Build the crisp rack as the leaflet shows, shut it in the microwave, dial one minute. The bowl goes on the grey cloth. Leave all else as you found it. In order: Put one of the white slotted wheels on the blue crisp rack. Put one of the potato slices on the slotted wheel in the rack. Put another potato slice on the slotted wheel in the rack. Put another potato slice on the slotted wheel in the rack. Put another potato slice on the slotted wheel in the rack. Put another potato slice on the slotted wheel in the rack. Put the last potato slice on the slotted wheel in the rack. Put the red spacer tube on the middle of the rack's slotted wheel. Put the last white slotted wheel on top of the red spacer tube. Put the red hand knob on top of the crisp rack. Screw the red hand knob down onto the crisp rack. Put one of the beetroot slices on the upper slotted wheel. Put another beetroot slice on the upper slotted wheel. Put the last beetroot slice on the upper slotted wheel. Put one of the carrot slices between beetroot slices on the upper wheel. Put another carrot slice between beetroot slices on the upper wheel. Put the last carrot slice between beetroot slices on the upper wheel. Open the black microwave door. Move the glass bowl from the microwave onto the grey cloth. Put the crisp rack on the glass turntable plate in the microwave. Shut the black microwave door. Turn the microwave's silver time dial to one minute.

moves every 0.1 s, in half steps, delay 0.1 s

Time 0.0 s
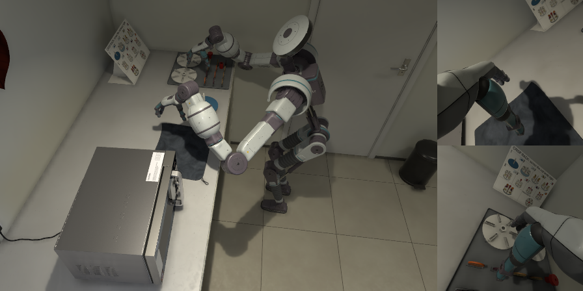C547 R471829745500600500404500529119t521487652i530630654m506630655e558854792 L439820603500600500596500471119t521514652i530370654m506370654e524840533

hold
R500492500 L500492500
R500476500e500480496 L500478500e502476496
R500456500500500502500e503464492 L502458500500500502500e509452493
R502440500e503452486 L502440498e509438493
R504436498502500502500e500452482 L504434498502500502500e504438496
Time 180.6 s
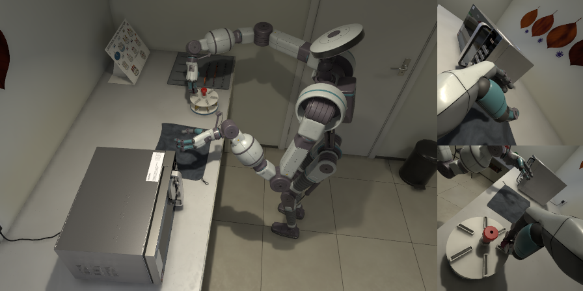C547 R467828672500600500483500401000t522545653i534564655m508564655e572767732 L456813554410526536538500593056t521480653i534404654m509404654e591885542

hold
R500506500
R500510500
R500512500
R498512501
R498512501500502500500
R500512500
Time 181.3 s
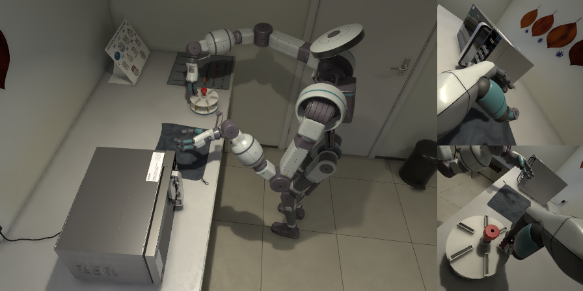C547 R466830672500600500483500401000t522545653i534564655m508564655e572768732 L456813554410526536538500593056t521480653i534404654m509404654e591885542

R500512500
R500510500
hold
hold
hold
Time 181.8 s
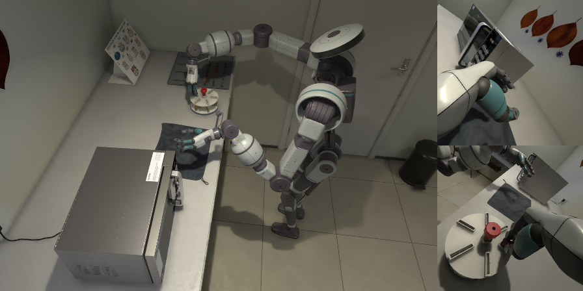C547 R466833672500600500482500402000t522545653i534564655m508564655e572770732 L456813554410526536538500593056t521480653i534404654m509404654e591885542

Rt501510497i498494498m500494497
Rt500505499i499497499m500497499
Rt500499500i500500499m499500500
Ri500501500m499501500
hold
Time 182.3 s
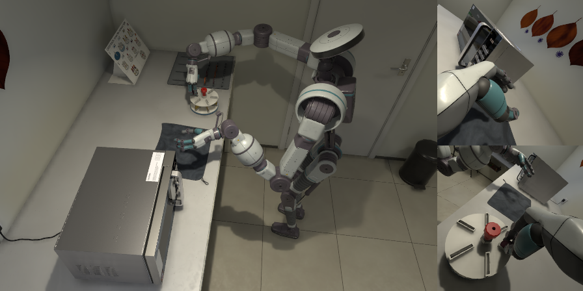C547 R466833672500600500482500402002t521543653i534565655m508565656e572770732 L456813554410526536538500593056t521480653i534404654m509404654e591885542

Rt500500499i500501500m500501499
Rt500498500i500502500m500502500
Rt500494500i500507500m500507500
Rt500490501i500515501m501512500
Rt500489500i500516500m501514499
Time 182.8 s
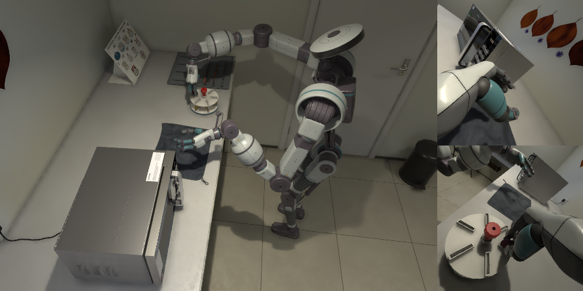C547 R466833672500600500482500402014t521538653i534572655m508572655e572770732 L456813554410526536538500593056t521480653i534404654m509404654e591885542

Rt500491500m501511499
Rt500496500
Rt500499500m500503500
Rt500502500
Rt500503500
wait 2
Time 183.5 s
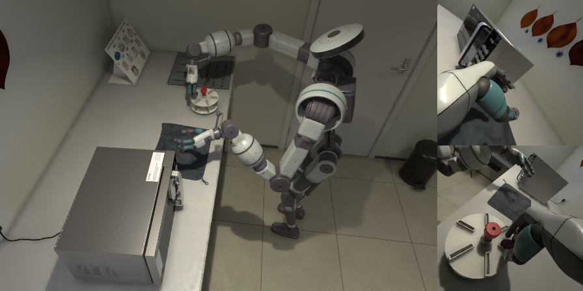C547 R466833672500600500482500402031t521532653i534583655m509583654e572770732 L456813554410526536538500593056t521480653i534404654m509404654e591885542

R500484500
R500464500e500478500
R501448511500504500500e508466507
R506444524500512500500e519466519
R512458544499524498500e536472538
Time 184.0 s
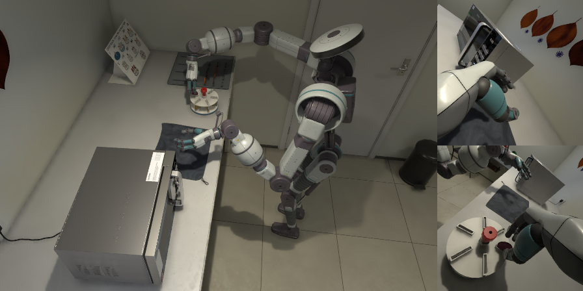C547 R467824674500600500479500402030t521533653i534584655m509583654e574764734 L456813554411526536538500593056t521480653i534404654m509404654e592885542

R516478560500534500500e549478551
R516496569500538500500e557484556
R515498571498538501500e557484553
R518502572498538501500
R518500572500538500500
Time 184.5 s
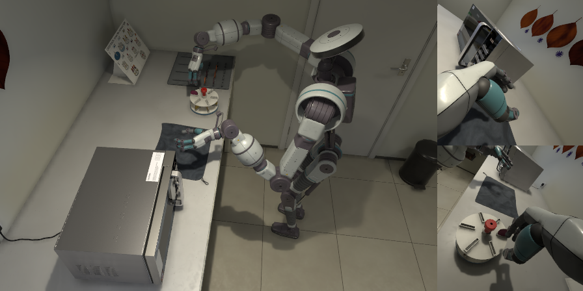C547 R471821691500600500449500414030t521533653i534584655m509583654e588759747 L456813554411526536538500593056t521480653i534404654m509404654e591885542

R517502575500538500500
R519508578500538500500e556482538
R517510575500540500500e554478535
R515508567501538502500e549478528
R514510561501538502500e544482524
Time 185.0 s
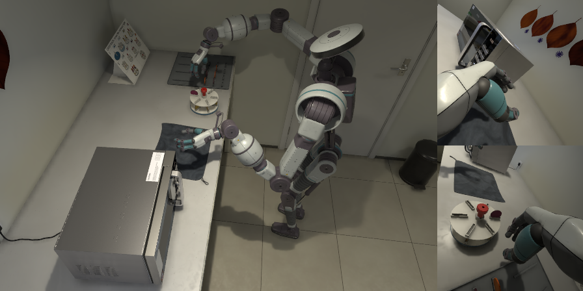C547 R475823710500600500422500437030t521533653i534584655m509583654e601755757 L456813554411526536538500593056t521480653i534404654m509404654e591885542

R514510561500538500500e542478521
R515512562500538500500e539478518
R516514564500538500500e536478517
R517512566501540502500
R517514566500540500500
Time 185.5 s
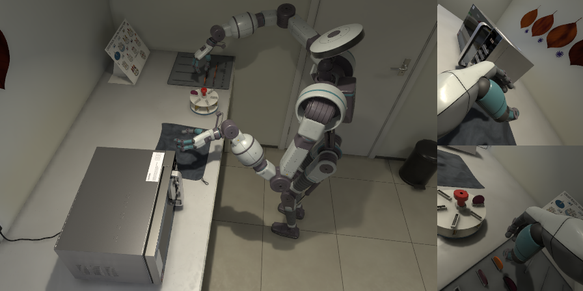C547 R479826726500600499405500468030t521533653i534584655m509583654e611750761 L456813554411526536538500593056t521480653i534404654m509404654e591885542

R515514567500538500500
R513514568503538501500e523478506
R515520562503538501500e517476502
R513524554502538499500
R512538548502532499500e510510506
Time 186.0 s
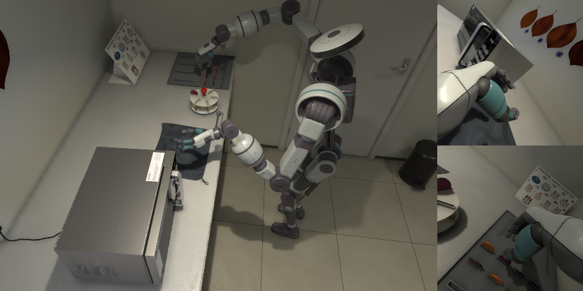C547 R483831743500600499400500502030t521533653i534584655m509583654e617745763 L456813554410526536538500593056t521480653i534404654m509404654e592884542

R511554542502522499500e508536511
R508558532500512500500
R502550517
R500528504
R501514497
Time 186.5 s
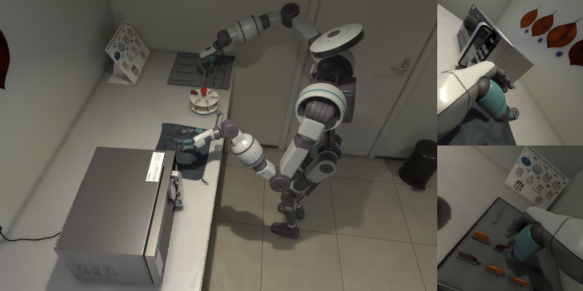C547 R484842750500600499401500513030t521533653i534584655m509583654e618752765 L456813554410526536538500593056t521480653i534404654m509404654e591885542

hold
hold
R501516502t500501500i499497499
R501532502t500504500i499494499m500496500
R502538499t500505500i500494500
